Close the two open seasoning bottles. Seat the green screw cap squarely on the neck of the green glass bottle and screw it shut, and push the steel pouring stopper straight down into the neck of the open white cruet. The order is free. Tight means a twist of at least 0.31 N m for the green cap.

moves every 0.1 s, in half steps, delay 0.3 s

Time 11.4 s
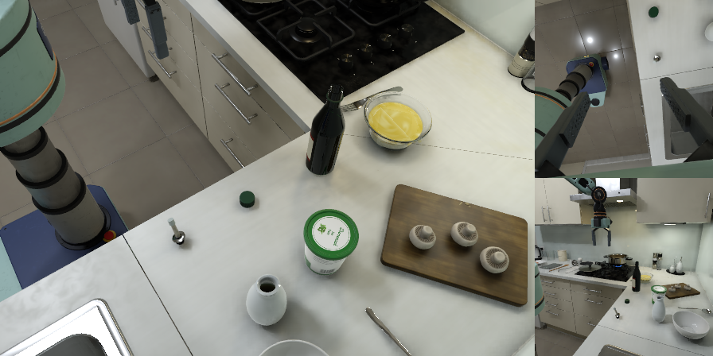C556 R457602379500600500558500418080e384494415

hold
R498508493
R497522482500498500460
R497548465499492497460
R496576448497482495460
R496602435494468492475
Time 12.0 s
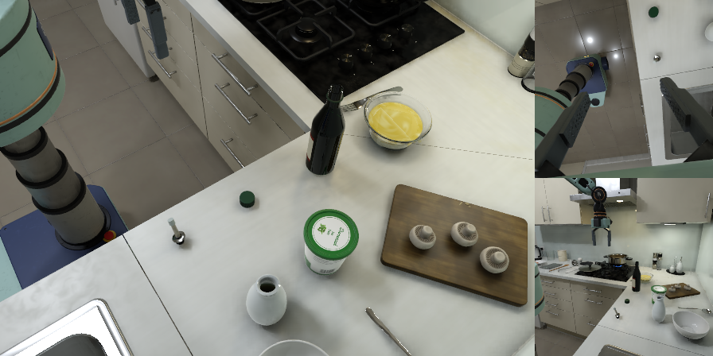C556 R457602379500600500558500418080e385494415

R496618431494452487500
R496626429492440485500
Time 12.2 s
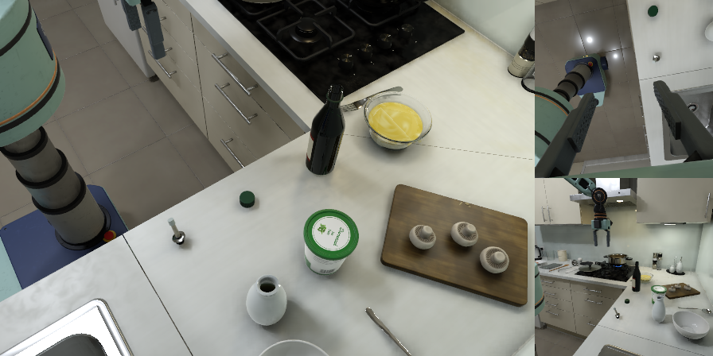C556 R457604377500600500558500418064e386495414

R498630432492432480500
R499632434492430478500
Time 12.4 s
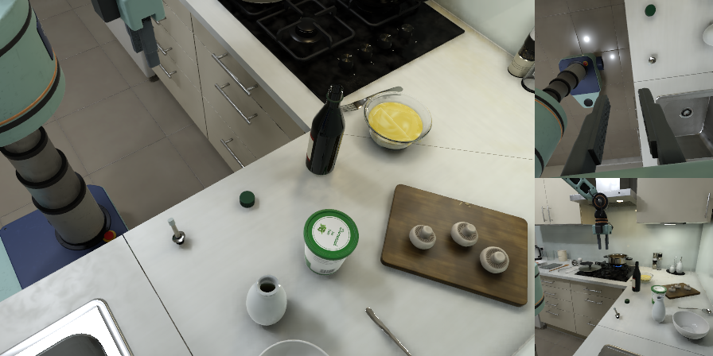C556 R457612372502600499564498423026e388497410

R500634437495428477500
R499634439497428478500
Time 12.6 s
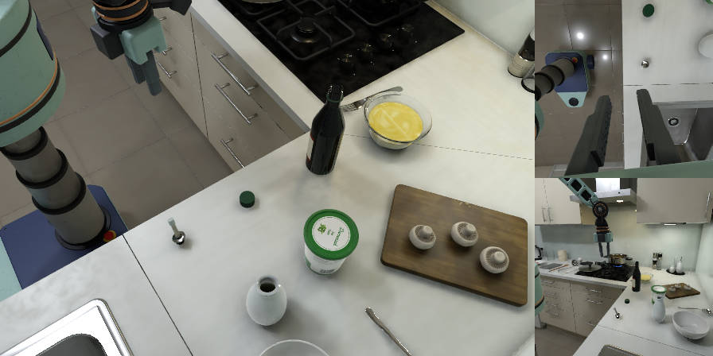C556 R457622366506600498574494433026e391501404

R499634441499428477500
R498632442501434479500
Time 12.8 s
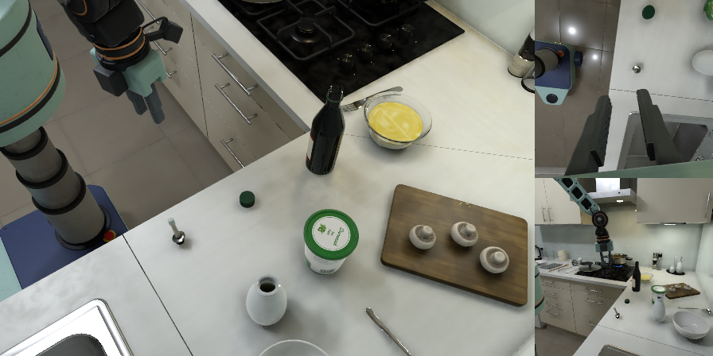C556 R457632361511599498585489448026e392506396

R498630444502442482500
R497620446503458486500
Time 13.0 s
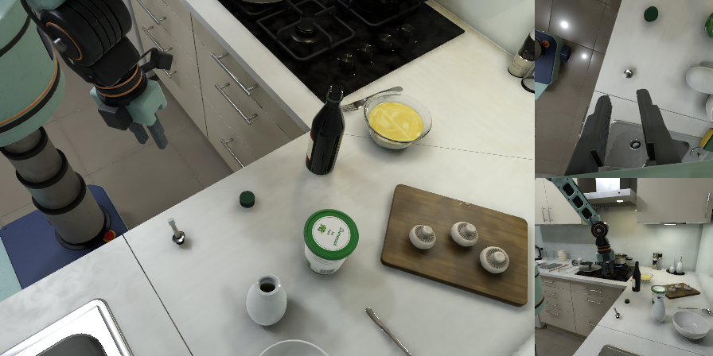C556 R457640358515599499591485461026e392512386

R498608451501474490500
R497584459500486494500
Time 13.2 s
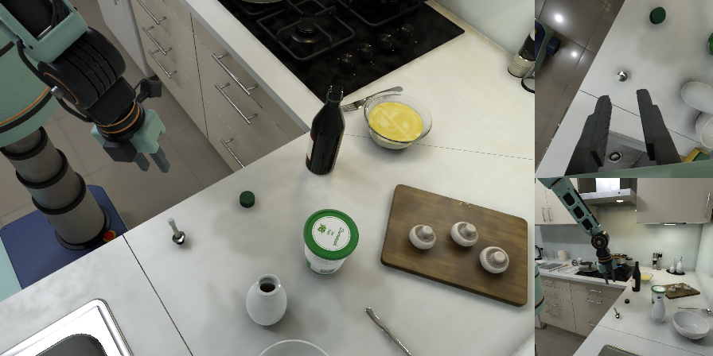C556 R456653352522598504596479484026e390521374

R496562469
R496538480
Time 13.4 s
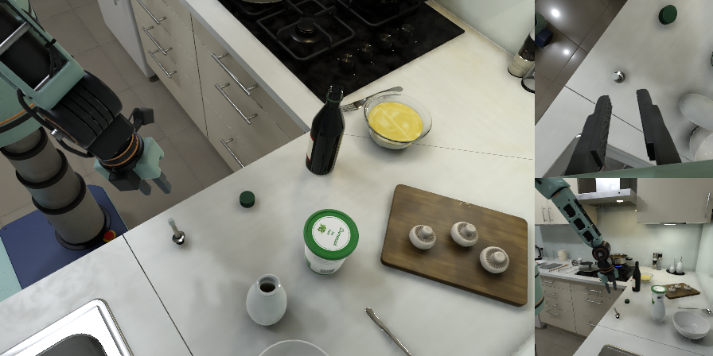C556 R456663348525597508597475497026e387530365

hold
hold
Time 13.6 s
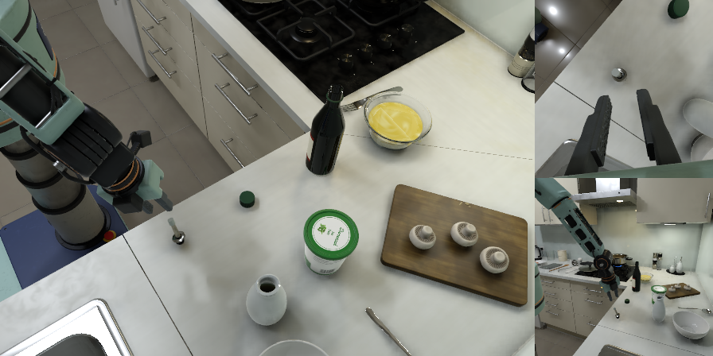C556 R456671344527596509596473502026e386538359

hold
hold
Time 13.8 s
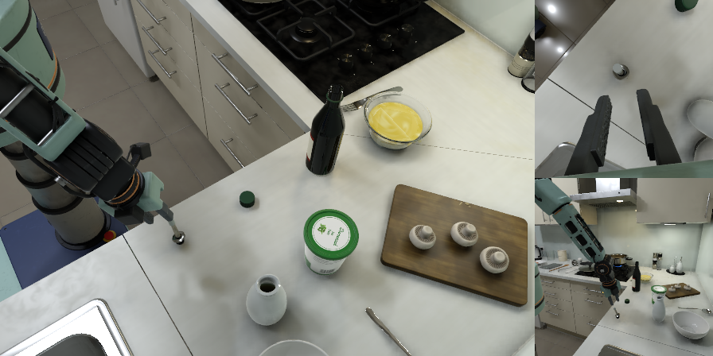C556 R456675342527596509596473503026e386542357

R511514506
R519528513
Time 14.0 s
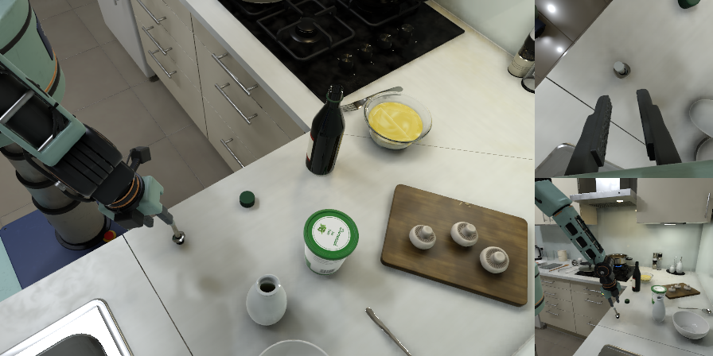C556 R456676341527596509596473503026e386543357

R526544517
R526552517
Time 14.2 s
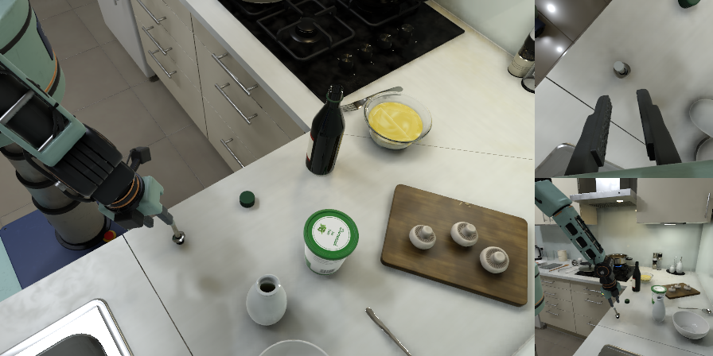C556 R456676341527596509596472503026e386543357

R517560512
R510562508
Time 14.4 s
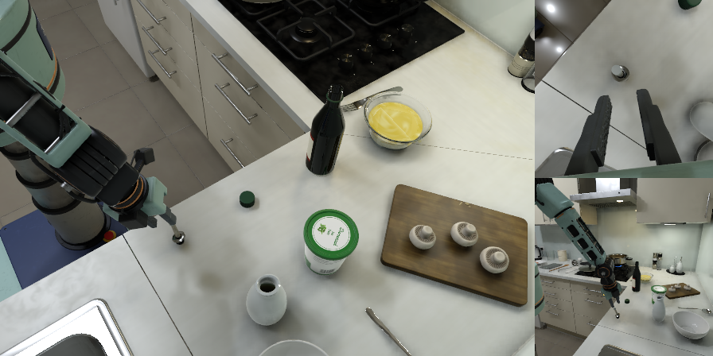C556 R457678342527596509596472503026e388544357

R503560503
R500552500
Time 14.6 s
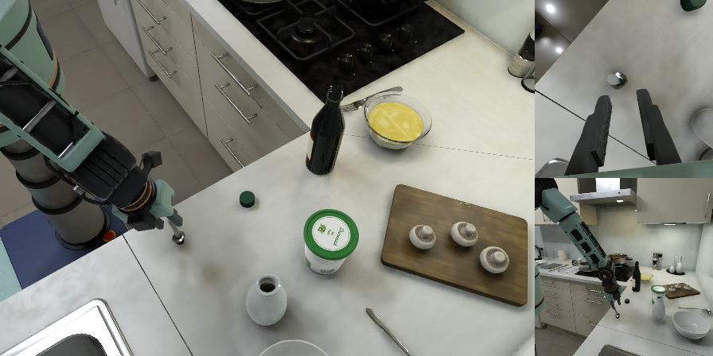C556 R459683344527596509596473503026e390547357

R500538500
R500526500
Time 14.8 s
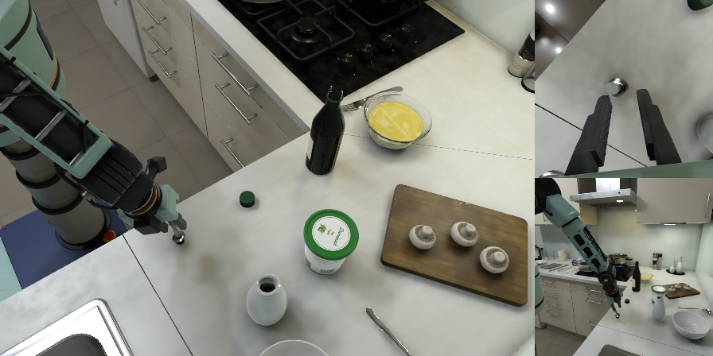C556 R460688344527596509596473503026e392551356

R500514500
hold
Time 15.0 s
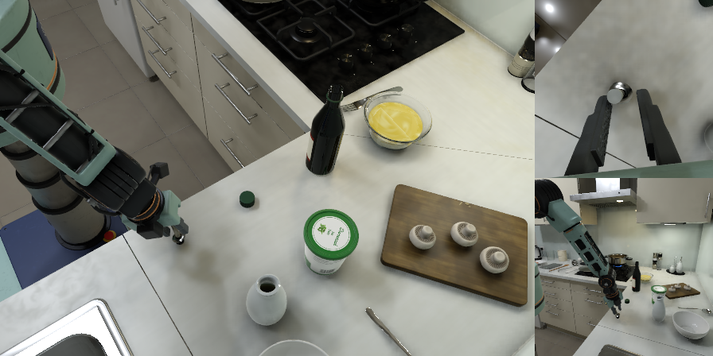C556 R460692344527596509596473503026e393555355

hold
R500498500500502500474
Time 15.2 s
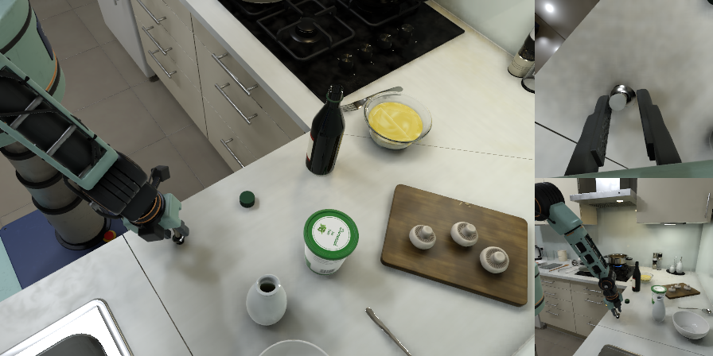C556 R460694344527596509596473503026e394557355

R500498500
hold
